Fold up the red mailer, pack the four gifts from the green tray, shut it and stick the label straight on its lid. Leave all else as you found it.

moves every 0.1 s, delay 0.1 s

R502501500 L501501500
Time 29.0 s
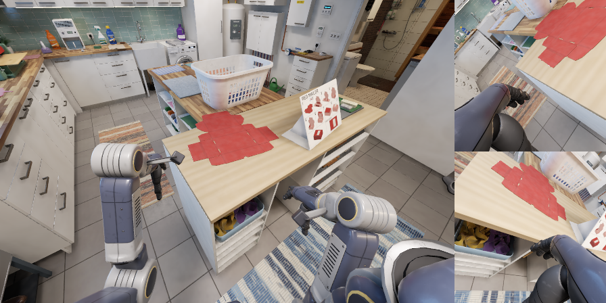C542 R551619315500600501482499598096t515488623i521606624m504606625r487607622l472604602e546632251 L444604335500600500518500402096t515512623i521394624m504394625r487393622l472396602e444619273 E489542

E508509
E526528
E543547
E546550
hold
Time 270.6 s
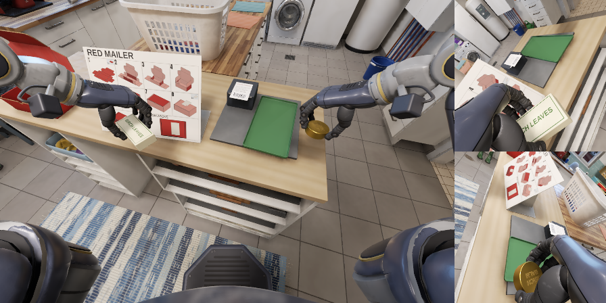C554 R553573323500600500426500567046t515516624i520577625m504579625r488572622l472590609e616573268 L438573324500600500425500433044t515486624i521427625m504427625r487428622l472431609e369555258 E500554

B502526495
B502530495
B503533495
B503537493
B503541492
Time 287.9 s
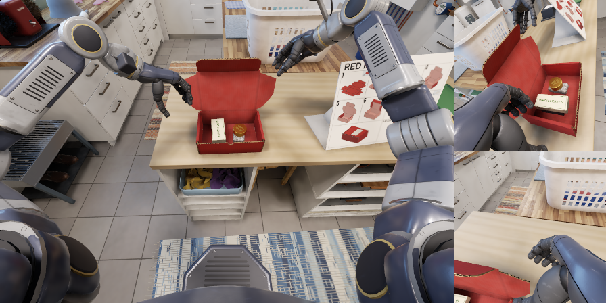C554 R540569389442581490506517598067t515506625i521587626m504588626r487588621l472590609e593559302 L458577352520597486433503426063t515492625i521415626m504415625r487414622l472412609e381556286 E500554

L488492504495484495500
L488492504495484496500
Re498498502 L490493506495483496500e497489495
L495495514494483495500e502489503
L499496523494484494500e507491511
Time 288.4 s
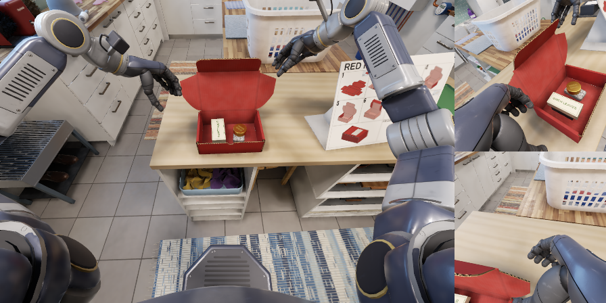C554 R540568389442581490506517598067t515506625i521587626m504588626r487588621l472590609e594559302 L453572357533593485460499408063t515492625i521415626m504415625r487414622l472412609e379552283 E500554

L502497528495484494500e510492515
L503497528495484494500e510491514
L502497526495484494500e511493515
L502496526495484494500e511494514
L502497526495483494500e513494516
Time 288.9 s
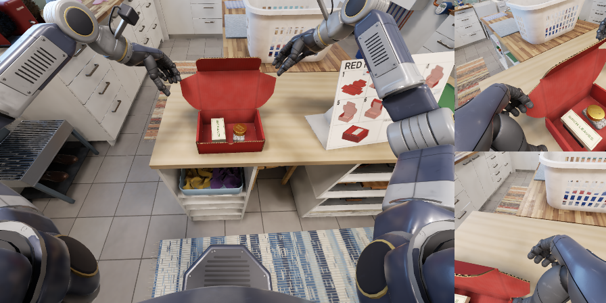C554 R540568389442581490506517598067t515506625i521587626m504588626r487588621l472590609e593559302 L454570371547588487485493401062t515492625i521415626m504415625r487414622l472412609e384548290 E500554

L502498526495483494500e514492516
L502497527495484494500
L502497525496485495500
L502498514498490497500
R500500498 L501500503
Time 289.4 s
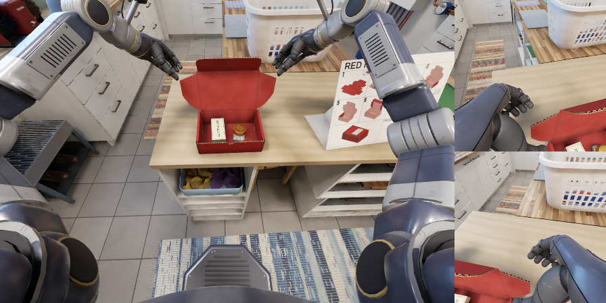C554 R540568389442581490506517598067t515506625i521587626m504588626r487588621l472590609e593559302 L456568385558581494513483402062t515492625i521415626m504415625r487414622l472412609e391545296 E500554

hold
hold
hold
hold
hold
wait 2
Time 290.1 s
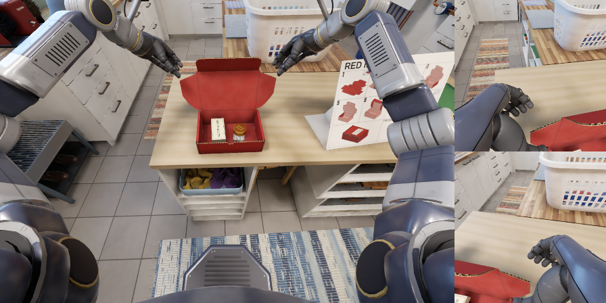C554 R540568389442581490506517598067t515506625i521587626m504588626r487588621l472590609e593559302 L456568386559581495514483402062t515492625i521415626m504415625r487414622l472412609e391545296 E500554

R491513497t500507500i500492500m500492500r500491500l500490501 L505507496500496499500t500493500i500508500m500508500r500508500l500509500
R482525495t500511500i500489500m500488500r500488500l500486501e499514498 L510514494500493499500t500489500i500511500m500512500r500512500l500513500
R479529495t500511500i500489500m500488500r500488500l500488500e498514499 L513519495500495499500t500489500i500511500m500512500r500511500
R482525496t500510500i500495500m500494500r500495500l500497499 L514519498t500496500m500505500r500505500
R489516497t500503500i500495500m500495500r500496500l500498500 L515520499t500497500i500503500m500502500r500502500
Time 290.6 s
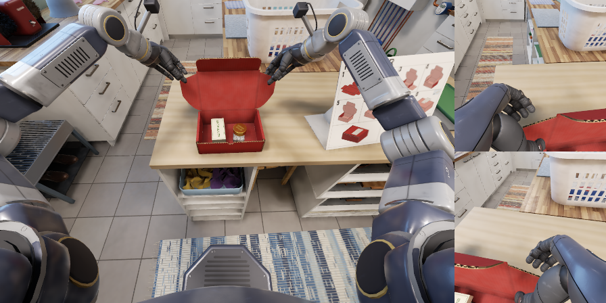C554 R531580388442581489506517598042t515518625i521576626m504575626r487576621l472577609e593565302 L462576385560580499520483404040t515482625i521427626m504427625r487426622l472425609e390547296 E500554

Rt500503500 L514519499t500500499i500502500e504504504
Rl500498500 L508512498t500493499i500504499m500503499
Rt500508498i500495499m500497499 Lt500498500i500501500m500501500
Rt500502500i501500500m500500499 Li500499500
Ri500501500m500501500 L500500499
